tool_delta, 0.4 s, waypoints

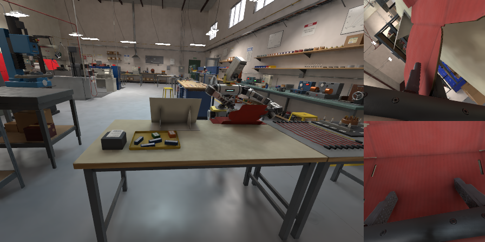R 577 467 1490, 22 68 -70, -95 0 -30, 110. L 728 361 1317, -93 22 -29, 36 59 -73, 15. Base. Camera 485, 1 32 95, 100 -5 0

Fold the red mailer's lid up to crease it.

R489502508500496500501 L523425480517508565499
